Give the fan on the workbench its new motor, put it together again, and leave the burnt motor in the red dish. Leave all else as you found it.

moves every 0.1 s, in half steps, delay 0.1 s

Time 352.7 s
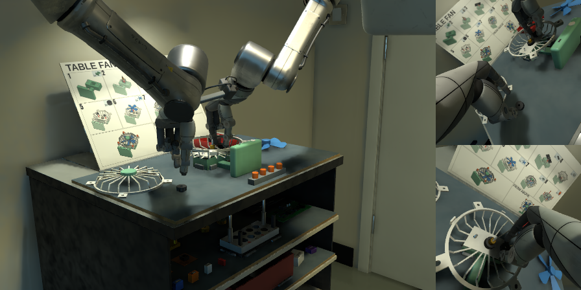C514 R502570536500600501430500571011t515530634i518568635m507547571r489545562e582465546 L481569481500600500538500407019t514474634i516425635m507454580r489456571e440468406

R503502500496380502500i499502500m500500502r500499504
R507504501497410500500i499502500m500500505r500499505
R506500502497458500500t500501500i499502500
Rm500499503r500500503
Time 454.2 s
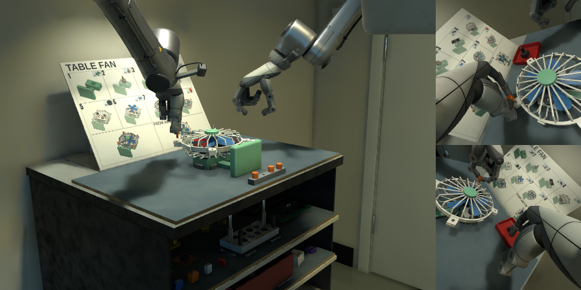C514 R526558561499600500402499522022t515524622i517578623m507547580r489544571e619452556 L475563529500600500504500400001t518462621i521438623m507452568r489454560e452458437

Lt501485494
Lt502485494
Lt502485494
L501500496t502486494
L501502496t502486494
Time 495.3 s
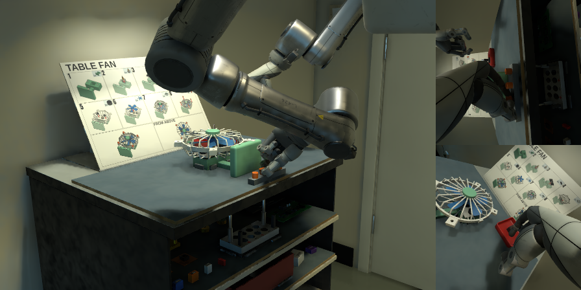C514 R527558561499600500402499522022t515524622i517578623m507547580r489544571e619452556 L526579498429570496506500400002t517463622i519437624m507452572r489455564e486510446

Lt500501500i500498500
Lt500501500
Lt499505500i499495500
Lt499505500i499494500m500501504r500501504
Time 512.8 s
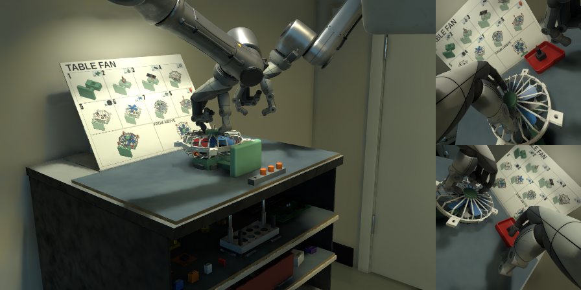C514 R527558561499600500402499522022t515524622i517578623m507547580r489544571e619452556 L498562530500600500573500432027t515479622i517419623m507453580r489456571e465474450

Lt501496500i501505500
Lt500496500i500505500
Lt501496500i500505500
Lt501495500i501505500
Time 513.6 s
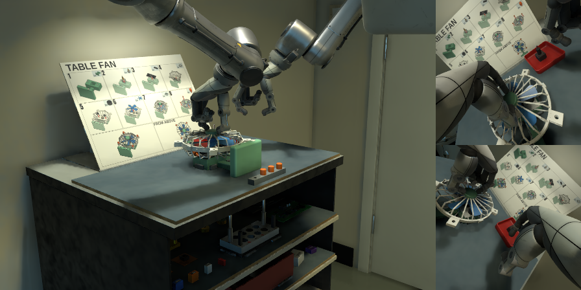C514 R527558561499600500402499522022t515524622i517578623m507547580r489544571e619452556 L498562530500600500573500432015t516472622i518428623m507453580r489456571e465474450

Lt500495499m500500497r500500497
Lt500494499i501506499m500500497r500500497
Lt500495499i500505499m500500497r500500497
Lt500494498i501506498m500500497r500500497
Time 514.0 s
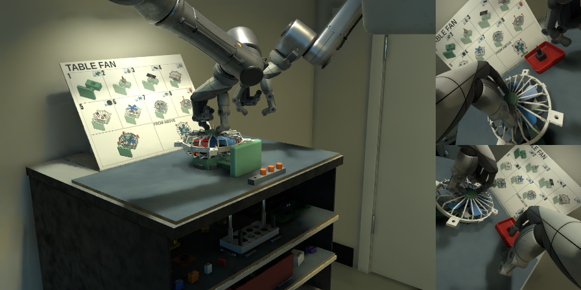C514 R527558561499600500402499522022t515524622i517578623m507547580r489544571e619452556 L498562530500600500573500432014t516471622i518429623m507453576r489456567e465473450

Lt500492498i501507497m500500497r500499497
Lt500491498i501508497m500500497r500499497
Lt500492498i501507498m500500497r500499497
L500498497t501490498i502509497m500500497r500499498
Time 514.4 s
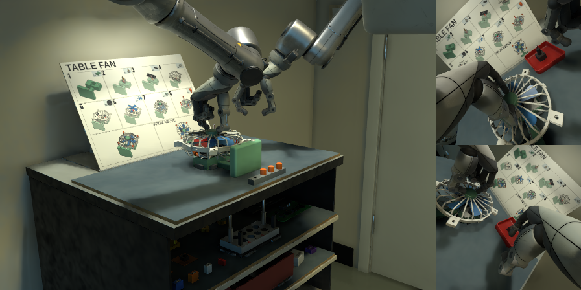C514 R527558561499600500402499522022t515524622i517578623m507547580r489544571e619452556 L498562530500600500573500432014t516471622i518429623m507453572r489455563e465473450

L500490497t501489497i502510496m500499497r500499498
L501482496t501490498i502509497r500499499
Lt500495498i500505498m500499498r500499499
L500492497m500499499
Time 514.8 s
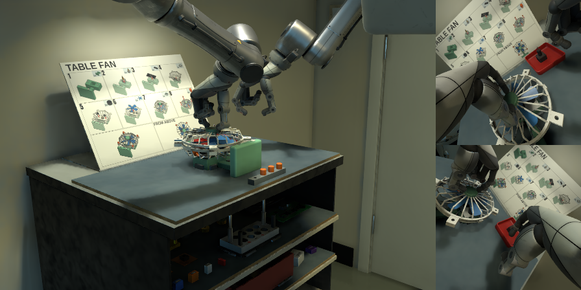C514 R526558561499600500402499522022t515524622i517578623m507547580r489544571e619452556 L498560530500600500573500432014t516471622i518428623m507452568r489454560e464473449

Lm500499500
Lt500495499m500500501r500500501
L500496497t500495499
L501484496
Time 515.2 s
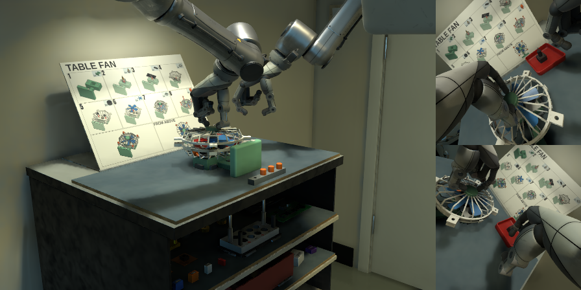C514 R527558561499600500402499522022t515524622i517578623m507547580r489544571e619452556 L498560530500600500573500432015t516471622i518429623m507451568r489454561e464472449

L496470492
L481464483e481468488
L460466469
L434478451t500494498i501506498
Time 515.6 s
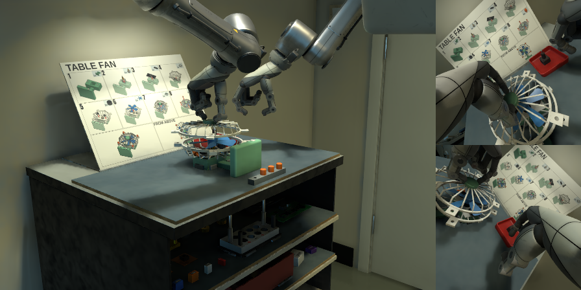C514 R527558561499600500402499522022t515524622i517578623m507547580r489544571e619452556 L495554528500600500573500432015t516471622i518429623m507452569r489454561e462468448

L416492438i501505499e445484430
L407498428i501506498e446484420
L404498428t500494499e449482415
L405498427t500493499i501507497r500500499e455480415
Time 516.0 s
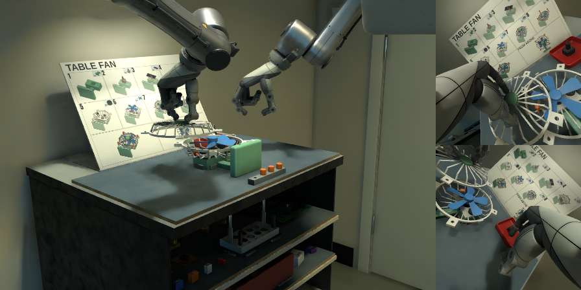C514 R526558561499600500402499522022t515524622i517578623m507547580r489544571e619452556 L477552515500600500573500432015t516471622i518428624m507452569r489454561e450463434

L405500427t500492498i501508497m500500499e460482414
L407502431t501490497i502510496e468488417
L416512435t500492498i501508497e476494426
L440538454t501491497i502509496e488514453
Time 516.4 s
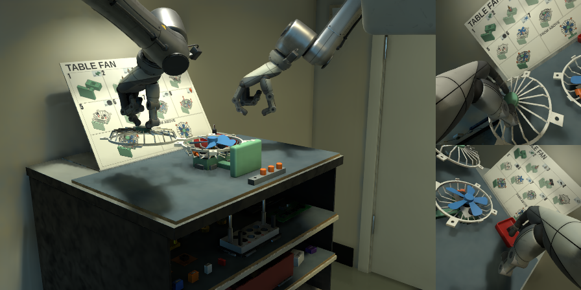C514 R526558561499600500402499522022t515524622i517578623m507547580r489544571e619452556 L457553501500600500573500432014t516471622i518429623m507452568r489454560e441459414

L465564473t501489497i502511496e501544483
L486576489t501488497e507556501
L496572495t501488497e511558509
L501556496t501488496i502512495e510544510
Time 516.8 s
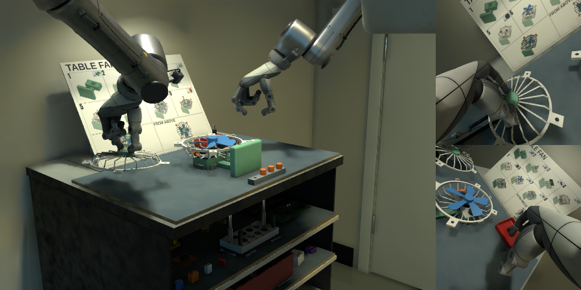C514 R526558561499600500402499522022t515524622i517578623m507547580r489544571e619452556 L450567495500600500573500432014t516470622i518429624m507452568r489454560e440466408

L502538497t501488497
L501528498t501490497i502511496
L501520498t501494498i501507497
L501510498t500495499i500506498
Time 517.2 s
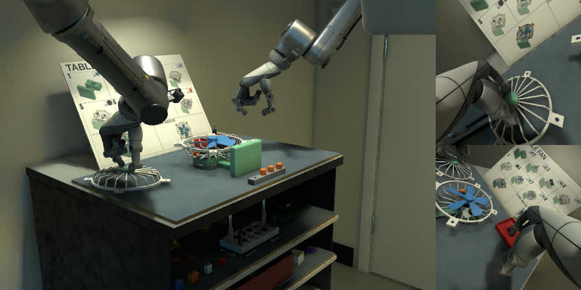C514 R526558561499600500402499522022t515524622i517578623m507547580r489544571e619452556 L450575495500600500573500432014t516470623i519429624m507452568r489454560e442473409

hold
Lt500495498m500500501r500500501
Lt501494498
hold
Lt501496499i501504499
Lt500499500i500501500
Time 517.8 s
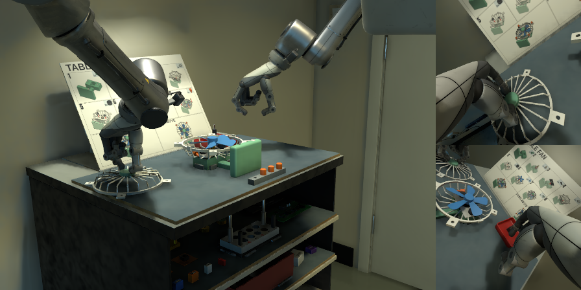C514 R526558561499600500402499522022t515524622i517578623m507547580r489544571e619452556 L450576495500600500573500432014t516471622i518429624m507452569r489454561e442475409

Lt500501500i500499500
hold
L501496498t500502500i500498500
L501480498t499504500i499496500m500501504r500502504
L503460500t499507500i499493500m500501507r500502507
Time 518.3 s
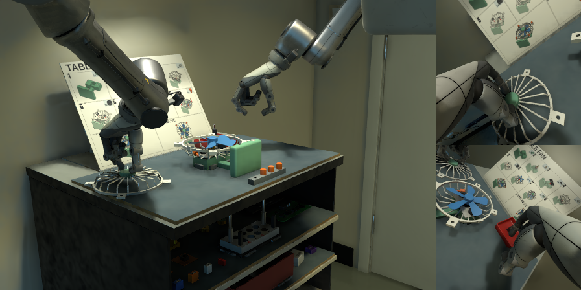C514 R526558561499600500402499522022t515524622i517578623m507547580r489544571e619452556 L450576495500600500573500432016t516472623i518428624m507452569r489454561e442475409

L509436505t499508500i499491500m500501508r500502507e492452507
L521422512m500500506r500501505
L545426530m500500504r500501503
L571446549m500500503r500500502
